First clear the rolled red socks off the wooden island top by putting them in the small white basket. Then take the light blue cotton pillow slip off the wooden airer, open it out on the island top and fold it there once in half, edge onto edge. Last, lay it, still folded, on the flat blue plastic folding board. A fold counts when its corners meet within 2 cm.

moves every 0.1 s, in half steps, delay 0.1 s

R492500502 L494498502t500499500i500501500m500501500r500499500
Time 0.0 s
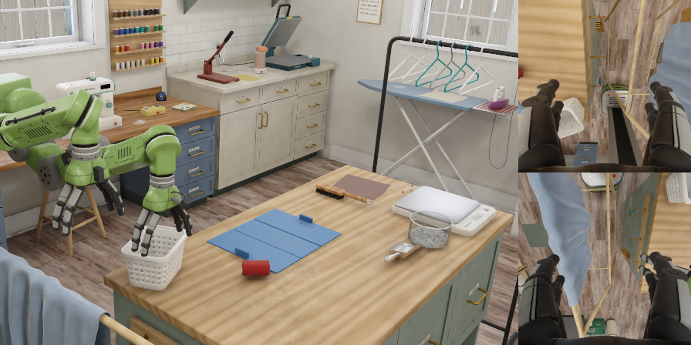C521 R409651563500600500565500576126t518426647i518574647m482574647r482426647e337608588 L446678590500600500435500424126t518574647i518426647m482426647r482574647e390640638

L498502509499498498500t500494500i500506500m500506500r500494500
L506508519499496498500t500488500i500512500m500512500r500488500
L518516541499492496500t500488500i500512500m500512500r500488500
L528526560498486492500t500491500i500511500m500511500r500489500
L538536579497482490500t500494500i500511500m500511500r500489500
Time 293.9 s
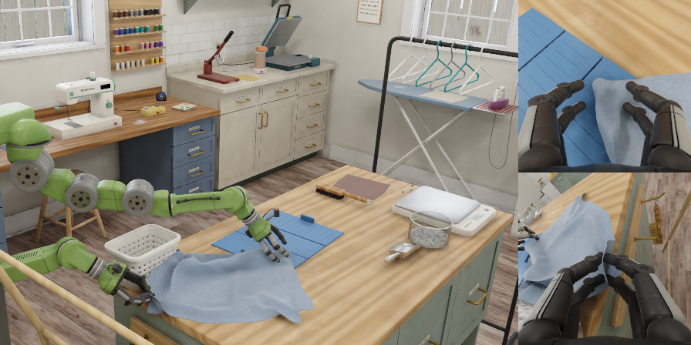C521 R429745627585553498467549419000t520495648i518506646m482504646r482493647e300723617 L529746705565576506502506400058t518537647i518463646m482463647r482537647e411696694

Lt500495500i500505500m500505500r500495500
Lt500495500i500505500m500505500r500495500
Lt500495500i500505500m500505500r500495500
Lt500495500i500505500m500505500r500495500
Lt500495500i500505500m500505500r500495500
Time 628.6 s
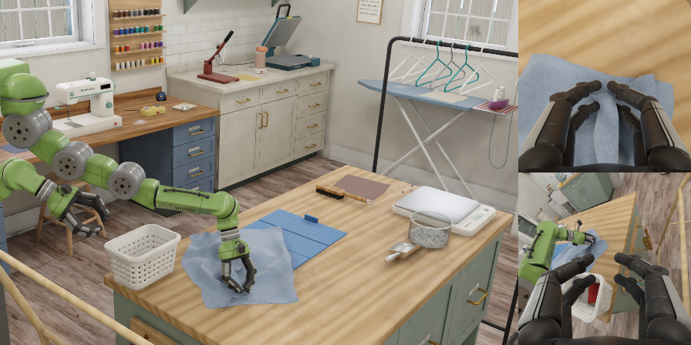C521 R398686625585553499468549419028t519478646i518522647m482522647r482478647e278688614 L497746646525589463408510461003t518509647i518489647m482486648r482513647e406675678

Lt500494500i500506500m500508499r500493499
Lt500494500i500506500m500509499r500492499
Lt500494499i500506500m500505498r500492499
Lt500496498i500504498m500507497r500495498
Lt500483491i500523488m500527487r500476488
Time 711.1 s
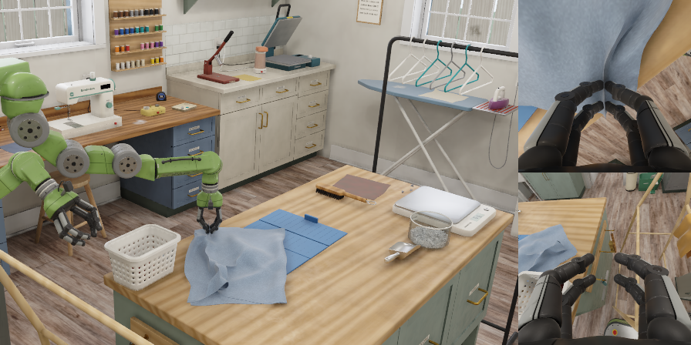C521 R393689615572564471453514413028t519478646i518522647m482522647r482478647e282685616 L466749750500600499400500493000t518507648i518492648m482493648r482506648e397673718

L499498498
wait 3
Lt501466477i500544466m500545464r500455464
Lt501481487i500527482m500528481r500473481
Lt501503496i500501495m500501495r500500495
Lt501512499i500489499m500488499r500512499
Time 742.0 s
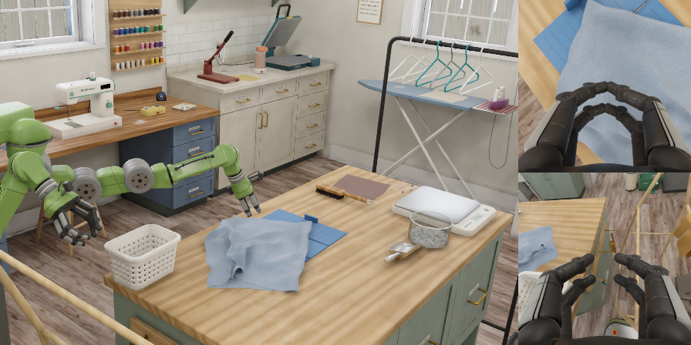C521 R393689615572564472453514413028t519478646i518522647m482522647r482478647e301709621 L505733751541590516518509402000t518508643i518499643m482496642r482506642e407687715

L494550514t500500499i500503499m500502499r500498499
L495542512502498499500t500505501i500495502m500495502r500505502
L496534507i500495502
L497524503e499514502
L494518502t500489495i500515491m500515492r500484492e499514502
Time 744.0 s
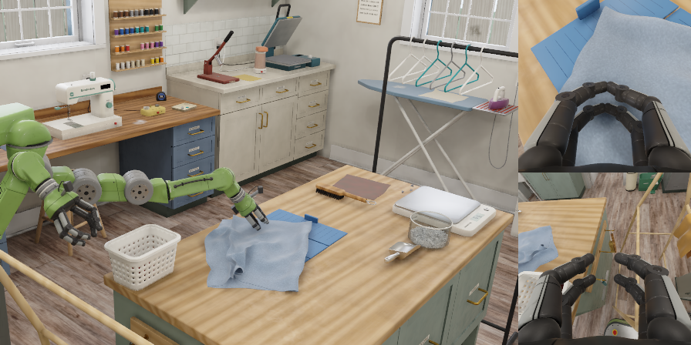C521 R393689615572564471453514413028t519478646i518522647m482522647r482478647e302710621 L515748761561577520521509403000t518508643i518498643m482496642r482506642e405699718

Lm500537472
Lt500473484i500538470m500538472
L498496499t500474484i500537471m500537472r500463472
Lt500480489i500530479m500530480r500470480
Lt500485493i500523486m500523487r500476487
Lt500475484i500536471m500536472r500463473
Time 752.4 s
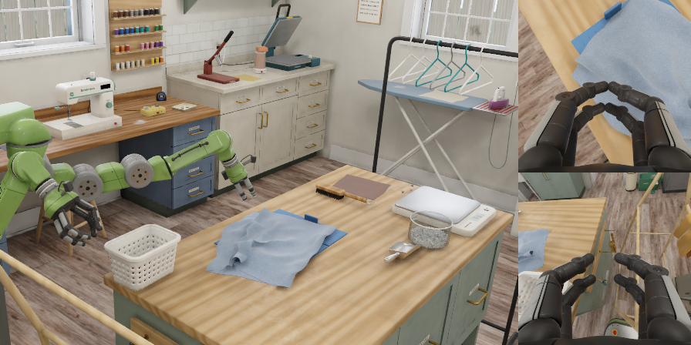C521 R393689615572564471453514413028t519478646i518522647m482522647r482478647e302710621 L500721767543588520527509404001t518513644i518496645m482493644r482509644e405684722

Lt500488495i500515491m500515492r500484492
Lt500475486i500532476m500532478r500467478
Lt500471481i500537468m500537470r500462470
Lt500479487i500528478m500529479r500471479
Lt500486492i500520486m500520487r500479487
Lt500493497i500511494m500511494r500488494
Lt500500499i500502499m500502499r500498499
Lt500506502i500494503m500495503r500506503
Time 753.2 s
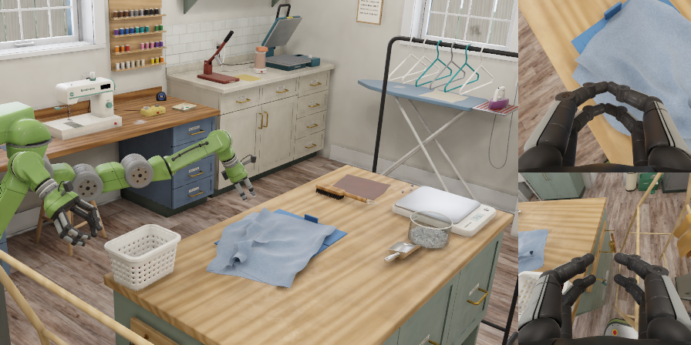C521 R393689615572564471453514413028t519478646i518522647m482522647r482478647e302710621 L500721767543588520527509404000t518509643i518499643m482495642r482506642e405684722

hold
Lm500496502
Lt500490496i500513493m500514493r500486493
Lt500476487i500531478m500531479r500468479
Lt500470481i500538467m500539469r500461469
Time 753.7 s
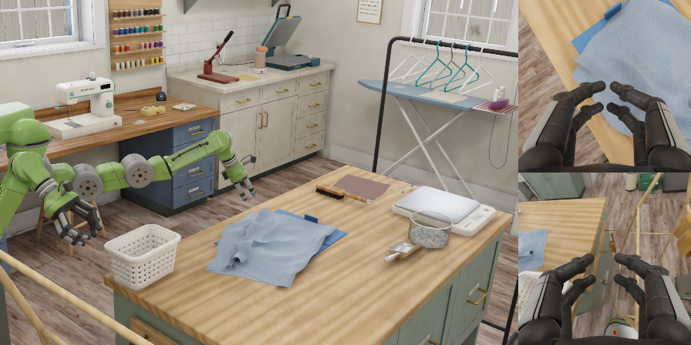C521 R393689615572564471453514413028t519478646i518522647m482522647r482478647e302710621 L500721767543588520527509404000t518510643i518498643m482495643r482507643e405684722

Lt500478488i500529478m500530479r500469479
Lt500486493i500521487m500522487r500478487
Lt500493496i500512493m500513493r500486493
Lt500499500i500503499m500503499r500496499
Lt500505502i500494503m500495502r500505502
Lt500505502m500495502
hold
Lt500490495i500514492m500513493r500486493
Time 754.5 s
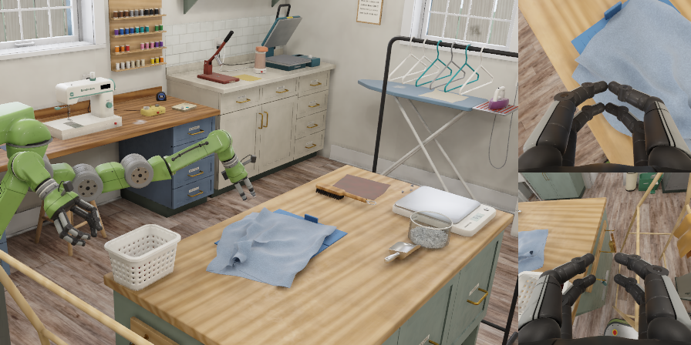C521 R393689615572564471453514413028t519478646i518522647m482522647r482478647e302710621 L500721767543588520527509404003t518514644i518494645m482492644r482510644e405684722

Lt500476487i500531478m500531479r500469480
Lt500470482i500538469m500539470r500461471
Lt500478487i500529478m500530478r500470479
Lt500486492i500521486m500522486r500478487
Lt500493496i500513493m500513493r500487493
Lt500500499i500503499m500504499r500496499
Lt500505502i500494503m500495503r500505503
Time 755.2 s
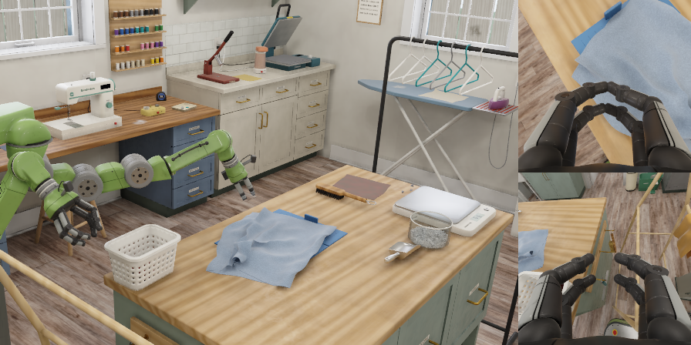C521 R393689615572564471453514413028t519478646i518522647m482522647r482478647e302710621 L500721767543588520527509404000t518509643i518499642m482496642r482506642e405684722

hold
Lt500503501
Lt500490496i500513493m500514493r500486493
Lt500477488i500531479m500531479r500469480
Lt500471482i500538469m500538469r500462470
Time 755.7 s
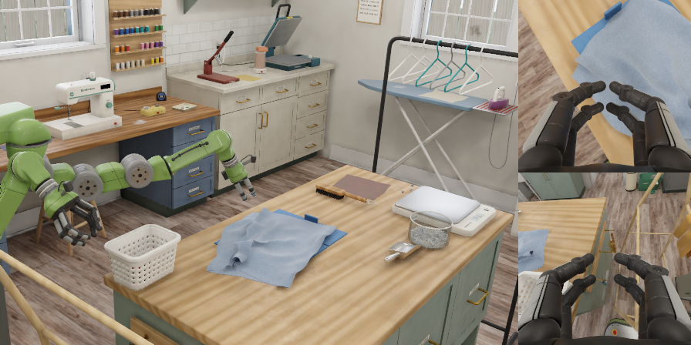C521 R393689615572564471453514413028t519478646i518522647m482522647r482478647e302710621 L500721767543588520527509404000t518510643i518498643m482495643r482507643e405684722

Lt500477486i500531476m500532476r500468476
Lt500484490i500523484m500523484r500476484
Lt500491495i500515491m500515491r500485491
Lt500498498i500506497m500506497r500494497
L492498502t500504502i500496503m500496502r500504502
L483502511501498496500t500505502i500494503m500494502r500505502
L467508524501496489500m500495502r500504502
L447516541503492482500t500492496i500511494m500511494r500488494
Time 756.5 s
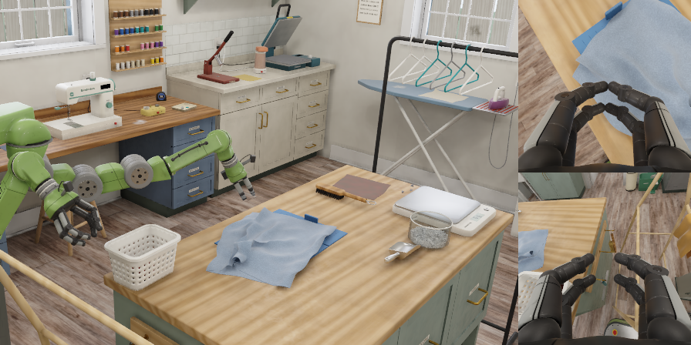C521 R393689615572564471453514413028t519478646i518522647m482522647r482478647e302710621 L499722768545587521528509404002t518513644i518495645m482492644r482510644e402690722

L434520553504490478500t500478488i500529480m500530481r500470481
L429522556503490476500t500470482i500538468m500539470r500461470
L431520556504490478500t500478487i500530477m500531478r500469478
L429520556506490477500t500485492i500522485m500522486r500477486
L429522556505488476500t500492496i500513493m500514493r500486493
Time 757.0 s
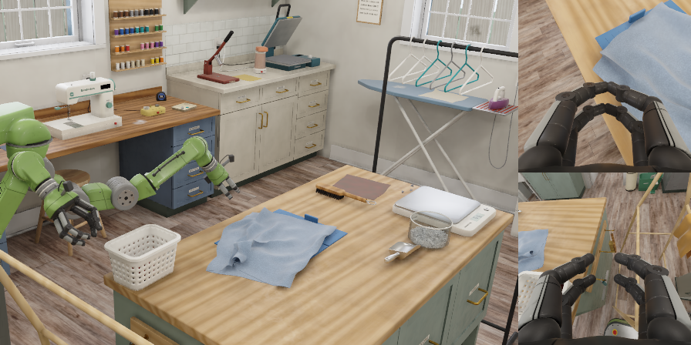C521 R393689615572564471453514413028t519478646i518522647m482522647r482478647e302710621 L483727782558576528537506407000t518509642i518499642m482496642r482506642e386712725

L429524556505488476500t500499499i500504498m500504498r500495498
L434526553505490476500t500505502i500494503m500495503r500505503
L445534545505494476500t500505501m500495502
L460548533507500475500t500504501
L477562519509506474500t500492497i500512494m500512494r500488494
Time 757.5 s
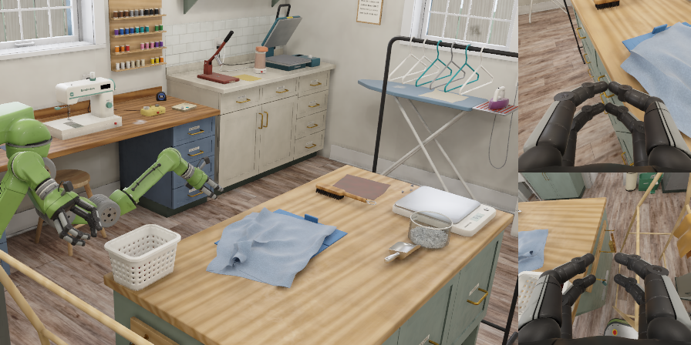C521 R393689615572564471453514413028t519478646i518522647m482522647r482478647e302710621 L468734795571561536545500411003t518514644i518494645m482492644r482510645e370728724

L488572510510508476500t500478489i500530480m500530481r500470481
L493576506512510476500t500470482i500539468m500539470r500461470
L495574506511510474500t500477487i500530477m500531478r500468478
L493572506511510474500t500484491i500522485m500522485r500477485
L493572506510510476500t500491495i500513492m500513492r500485492
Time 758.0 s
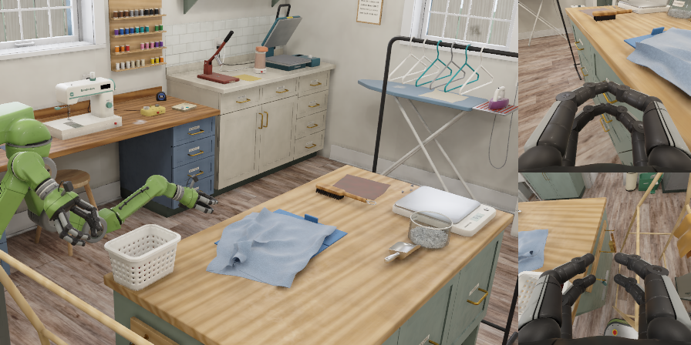C521 R393689615572564472453514413028t519478646i518522647m482522647r482478647e302710621 L466752798585540534538499407000t518509643i518499642m482497642r482506642e361740720

L492572507510510476500t500498499i500504498m500504498r500495498
L493564506510508478500t500505502i500494503m500495503r500504502
L493548504508506483500t500505502r500505502
L496526501505504488500t500504501m500496502
Lt500492496i500512494m500512494r500488494
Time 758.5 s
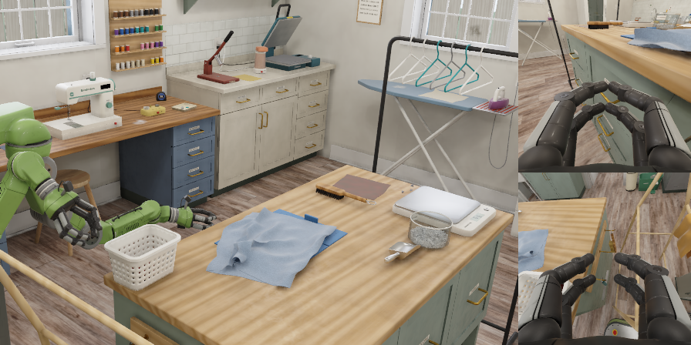C521 R393689615572564472453514413028t519478646i518522647m482522647r482478647e302710621 L465767800593522530531500405003t518514645i518494645m482492644r482510644e359744721

L498502499t500478488i500530479m500530480r500470481
Lt500470482i500539468m500539469r500461470
L498498499t500477487i500530477m500531477r500469478
Lt500485492i500522485m500523485r500477486
Lt500492495i500513492m500514492r500486492
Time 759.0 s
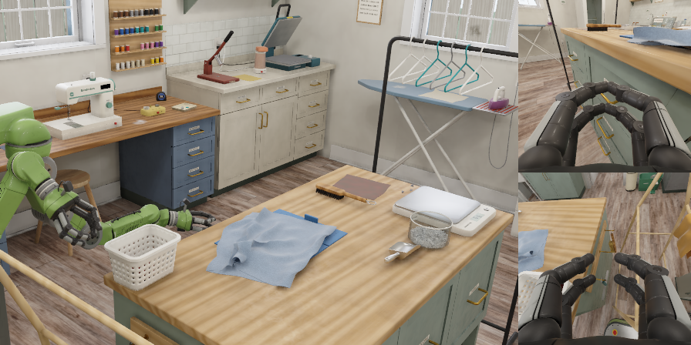C521 R393689615572564471453514413028t519478646i518522647m482522647r482478647e302710621 L465768800593521530531500405000t518509643i518499642m482496642r482506642e359744721

Lt500499499i500504498m500505498r500495498
Lt500505502i500494503m500495502r500505502
Lt500505502
hold
Lt500494497i500508496m500508496r500491496
Lt500480490i500527483m500527484r500473485
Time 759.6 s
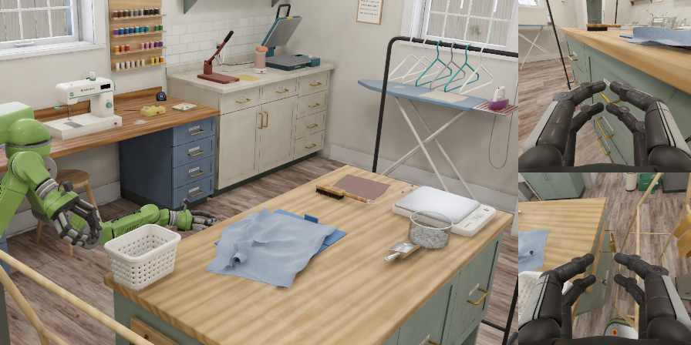C521 R393689615572564471453514413028t519478646i518522647m482522647r482478647e302710621 L465768800593521530531500405002t518513644i518495645m482493644r482509644e359744721

Lt500470482i500539468m500539470r500461471
Lt500476486i500532475m500533475r500467476
Lt500483491i500524484m500524484r500475485
Lt500491495i500515491m500516491r500484491
Lt500497498i500506497m500507497r500493497
Lt500504502i500496502m500497502r500503502
Lt500505502i500495503m500495502r500505502
Li500495502
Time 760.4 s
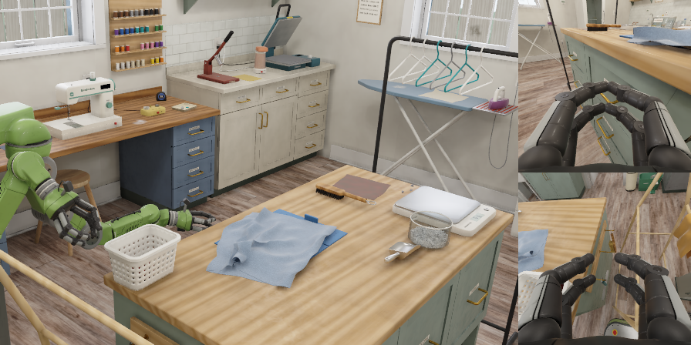C521 R393689615572564471453514413028t519478646i518522647m482522647r482478647e302710621 L465768800593521530531500405000t518511644i518497644m482494644r482508644e359744721

Lt500495497i500508496m500508496r500492496
Lt500480490i500526483m500527484r500473484
Lt500470481i500539468m500539469r500461470
Lt500476486i500531475m500533475r500467476
Lt500484490i500524483m500524483r500475484
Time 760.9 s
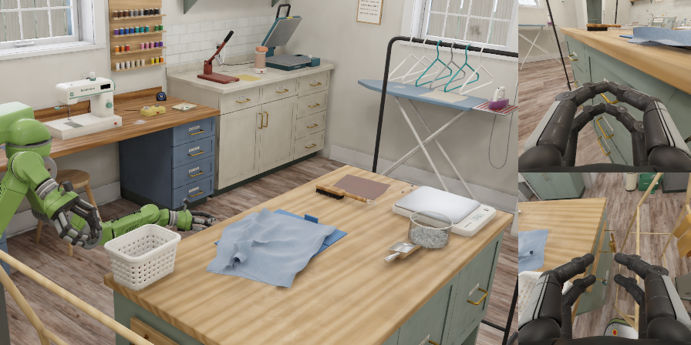C521 R393689615572564471453514413028t519478646i518522647m482522647r482478647e302710621 L465768800593521530531500405000t518508642i518499642m482497642r482506642e359744721

Lt500491495i500515491m500516491r500484491
Lt500498499i500506497m500506497r500493497
Lt500504502i500496502m500497502r500503502
Lt500505502i500494503m500495502r500505502
hold
Lt500495497i500507496m500508496r500492496
Lt500480490i500527483m500526484r500473484
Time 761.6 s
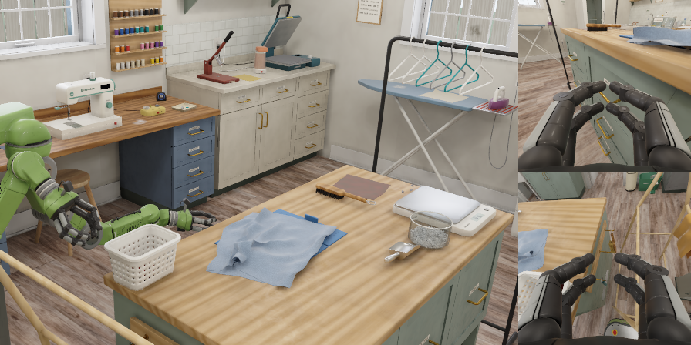C521 R393689615572564471453514413028t519478646i518522647m482522647r482478647e302710621 L465768800593521530531500405002t518513644i518495645m482493644r482509644e359744721

Lt500470482i500539468m500539470r500461471
Lt500476486i500531475m500533475r500467476
Lt500484491i500524484m500525484r500475485
R498494499 L498494501t500491495i500515491m500516491r500484491
R498486499e498484501 L498484501t500498498i500506497m500507497r500493497e501490502
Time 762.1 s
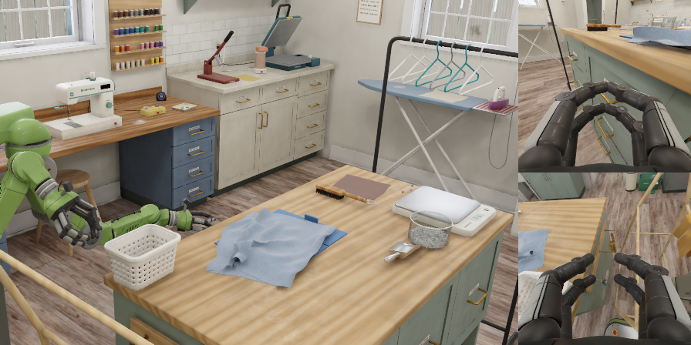C521 R393689615572564471453514413028t519478646i518522647m482522647r482478647e302709621 L465768800593521530531500405000t518509643i518499643m482496642r482506642e359744721

R496474499e498472501 L498472499t500504501i500496502m500497501r500503501e500476500
R496464499e501462502 L498460499t500505502i500494503m500495502r500505502e500464500
R496452499e505456503 L498450499e500460500
R498450499e505452503 L498448499t500492497i500511495m500511495r500489495e500460500
R498454501e503456503 L498454499t500478488i500529479m500529481r500470481e500460500
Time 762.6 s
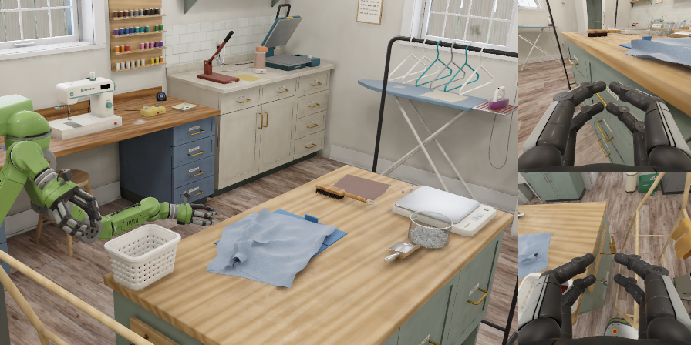C521 R393679615572564471453514413028t519478646i518522647m482522647r482478647e302700621 L465758800593521530531500405001t518513644i518495645m482493644r482509644e359736721

R498462501e501460502 L498460501t500470481i500539467m500539469r500461470e501460502
R496462499e501462502 L498460501t500477486i500531475m500532476r500468477e501462502
R496464499e501464502 L498462499t500484492i500522485m500524485r500476486e501462502
R498460499e502462501 L498460499t500491495i500514492m500515492r500485492e501460502
R498460499e502460501 L498460499t500498499i500505498m500506498r500494498e501460502
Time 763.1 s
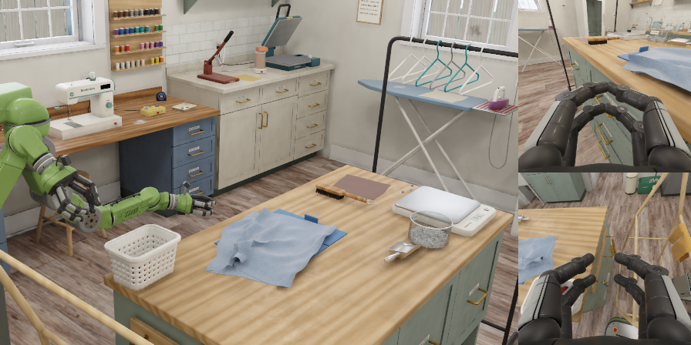C521 R393669615572564471453514413028t519478646i518522647m482522647r482478647e302690621 L465748800593521530531500405000t518509642i518499642m482496642r482506642e359726721

R498460499e501460502 L498458501t500505502i500495503m500496502r500504502e501460502
R496462499e501462502 L498460499t500505502i500494503m500495502r500505502e501460502
R496462499e501462502 L498460499i500495502e501460502
R496462499e501462502 L496460499t500492496i500511494m500512494r500488494e501460502
R498458499e502458501 L498456501t500478488i500530479m500529480r500470481e501460502
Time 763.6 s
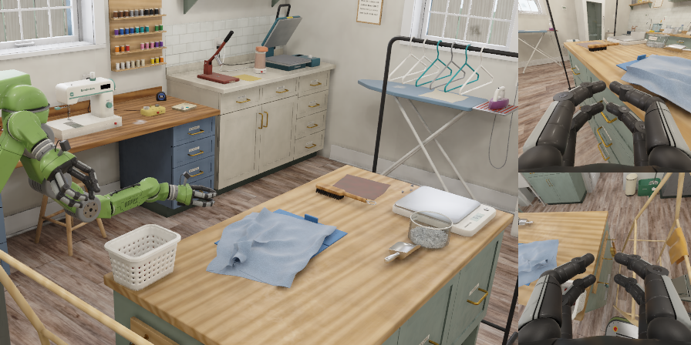C521 R393659615572564471453514413028t519478646i518522647m482522647r482478647e302680621 L465738800593521530531500405001t518513644i518495644m482493644r482509644e359716721

R498460499e502460501 L498458499t500470482i500539468m500539469r500461470e501460502
R498458499e502460501 L498458499t500478488i500529478m500530478r500469479e502460501
R496464499e501462502 L498462499t500485492i500521486m500522486r500478487e501460502
R496460499e501460502 L498458501t500493496i500513493m500513493r500487493e502460501
R496462499e501462502 L498460499t500500499i500503499m500504499r500496499e502460501
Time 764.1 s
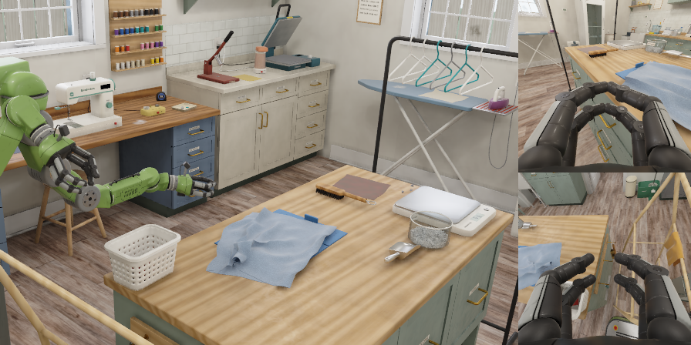C521 R393649615571564471453514413028t519478646i518522647m482522647r482478647e302670621 L465728800593521530531500405000t518509643i518499642m482496642r482506642e359706721

R498460499e502460501 L498460499t500506502i500495503m500495503r500505503e501460502
R498462499e501462502 L498462499i500494503e501460502
R498464499e501462502 L498462499i500495502e502460501
R496472499e496468501 L496470499t500488495i500515491m500516491r500484491e503460503
R496484499e498480501 L496482499t500475486i500532476m500532477r500467477e503472503
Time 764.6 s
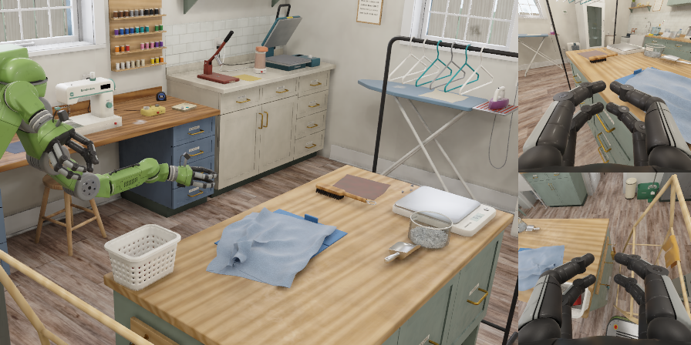C521 R393640615571564471453514413028t519478646i518522647m482522647r482478647e302660621 L465719800593521530531500405000t518512644i518496644m482494644r482508644e359696721

Lt500470482i500538469m500537470r500462470
Lt500479487i500529478m500529478r500470478
Lt500486492i500521487m500521487r500479487
Lt500493496i500512493m500512493r500488493
Lt500499500i500503499m500503499r500497499
Lt500505502i500495503m500495503r500505503
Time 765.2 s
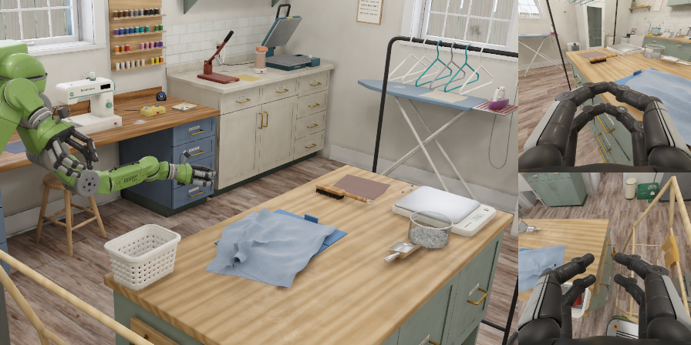C521 R393640615571564471453514413028t519478646i518522647m482522647r482478647e301660621 L465718800593521530531500405000t518509643i518499642m482496642r482506642e359695721

L497496497t500505502i500494504m500494503r500505503
L492492488501502504500t500510502i500487504m500488503r500511503
L488488472503506510500t500517502i500477504m500478503r500520503
L478480448503512516500t500521502i500471502m500473502r500525502
L472474425504518522500t500516501i500477500
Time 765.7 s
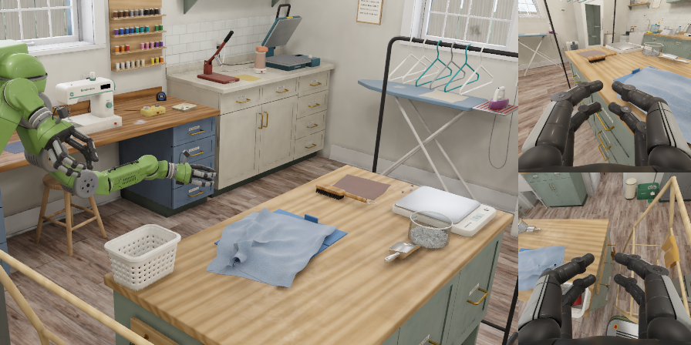C521 R393640615572564471453514413028t519478646i518522647m482522647r482478647e301660621 L464717796593525528528502404026t518524646i518482648m482479646r482521647e356696717

L465468408504522528500t500508500i500487499m500489500
L462466401505524532500t500502500i500496499r500504500
L462468401505524532500t500499500m500500499r500500499
L463468402505524532500i500501500m500501500r500499500
L463468402503524532500
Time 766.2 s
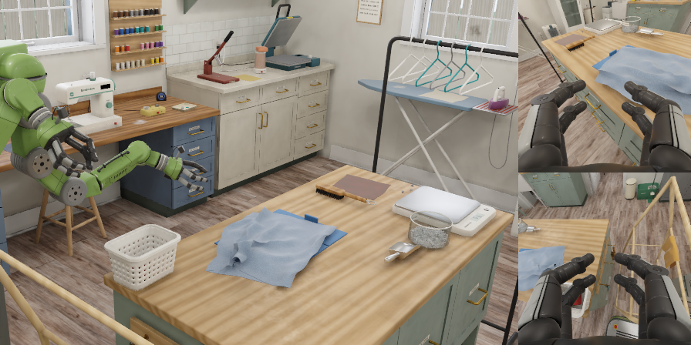C521 R393640615572564471453514413028t519478646i518522647m482522647r482478647e301660621 L454710772587547513508512401054t518535646i518465647m482465646r482535647e349698707

L464468400503524532500t500499500m500501500r500499500e496496480
L463468396503526532500i500501500e501494483
L463470396503526532500t500499500m500501500r500499500e506490486
L468476397504526534500m500501500r500499500
L472486398504526534500t500499500i500501499r500499500
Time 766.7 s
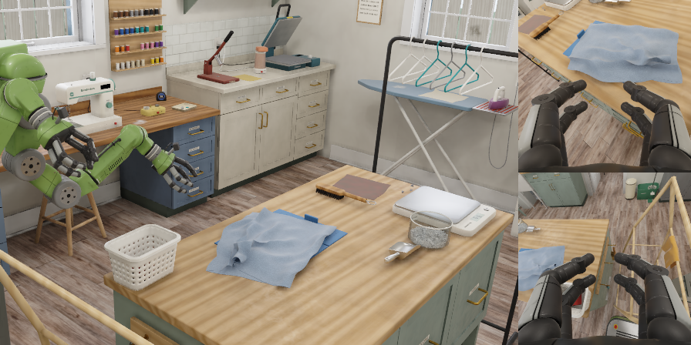C521 R393640615572564471453514413028t519478646i518522647m482522647r482478647e301659621 L445704746572569499484515402052t518534647i518466647m482466646r482534647e348696701

L474496399504526534500m500501500r500499500
L478504398503526532500
L481508399503526532500
L481510401503526532500
L481512399503524532500
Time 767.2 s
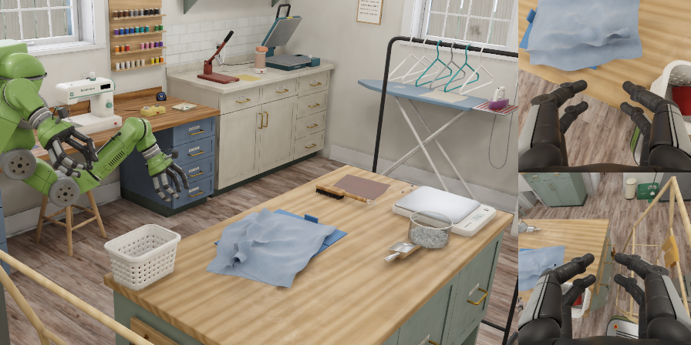C521 R393640615572564471453514413028t519478646i518522647m482522647r482478647e301660621 L438704720548587491460512409050t518533647i518467646m482467646r482533647e351691696

L481512399503524532500
L482510403503524532500
L483510413502522529500
L487508435502516520500
L489504457500510515500
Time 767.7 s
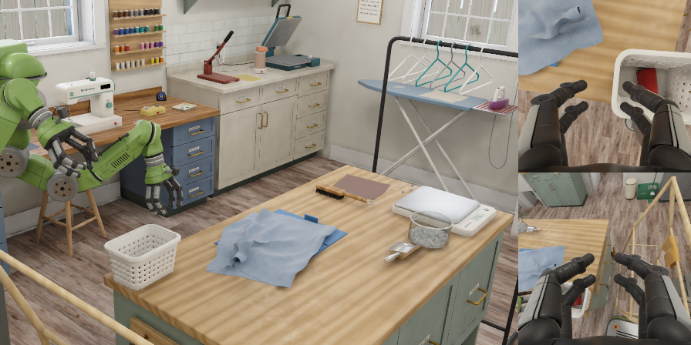C521 R393640615572564471453514413028t519478646i518522647m482522647r482478647e301660621 L433708697522597488442503419051t518533647i518467646m482467646r482533647e354684691

R496498501 L492500479
hold
Le498488501
L498498501
hold
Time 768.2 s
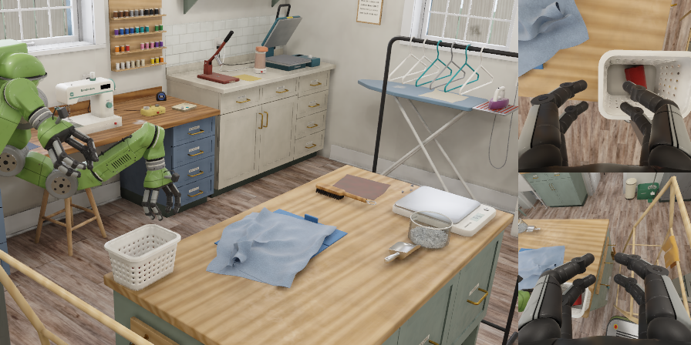C521 R393640615572564471453514413028t519478646i518522647m482522647r482478647e301659621 L432709693517598487440500420051t518533647i518467646m482467646r482533647e354682691

L498500499
L500518500e498504499
L501538504e491508498
L502552506
L500556506
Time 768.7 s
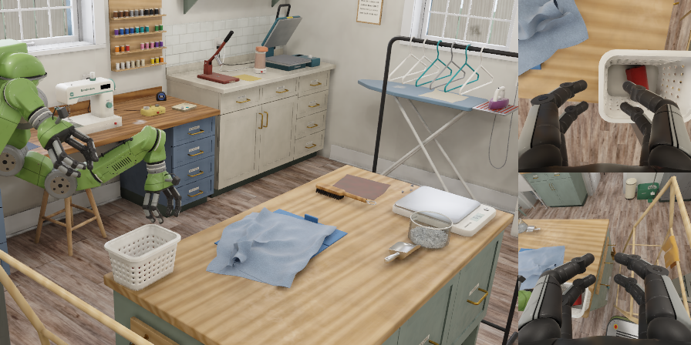C521 R393640615572564472453514413028t519478646i518522647m482522647r482478647e301659621 L433714693516598487439500420051t518533647i518467646m482467646r482533647e352684690

L499546504
L498536501
L498532499
L498532499
L496528499
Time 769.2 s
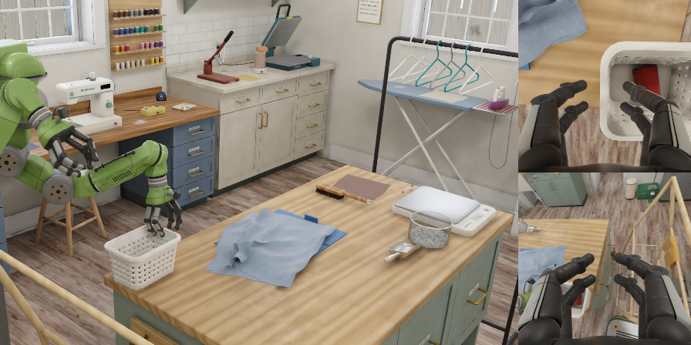C521 R393640615572564471453514413028t519478646i518522647m482522647r482478647e301659621 L434726694516598487439500420051t518533647i518467646m482467646r482533647e351689690

L496522499
L496512501
L498504501
hold
hold
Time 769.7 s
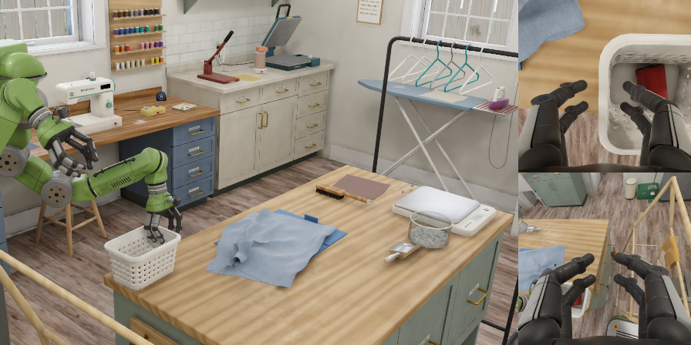C521 R393640615572564471453514413028t519478646i518522647m482522647r482478647e301659621 L434730694517598487439500420051t518533647i518467646m482467646r482533647e350690690

hold
hold
hold
L498498501
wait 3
Lt500495500i500504500m500505500r500495500
hold
Lt500495500i500504500m500505500r500495500
Lt500495500i500504500m500505500r500495500
Lt500495500i500504500m500505500r500495500
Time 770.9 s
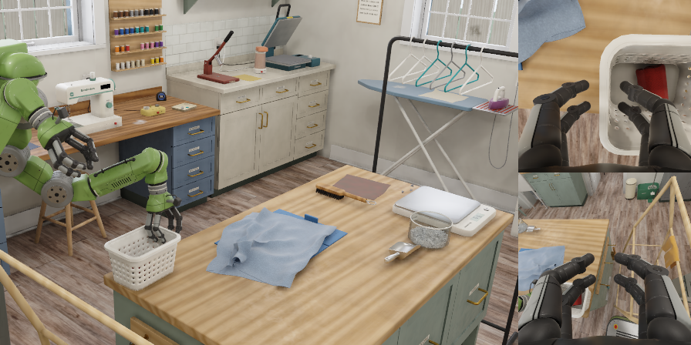C521 R393640615572564471453514413028t519478646i518522647m482522647r482478647e301659621 L434730694517598487439500420042t518528647i518470646m482471647r482529647e350690690

Lt500495500i500504500m500505500r500495500
Lt500495500i500504500m500505500r500495500
Lt500495500i500504500m500505500r500495500
Lt500495500i500504500m500505500r500495500
Lt500495500i500504500m500505500r500495500
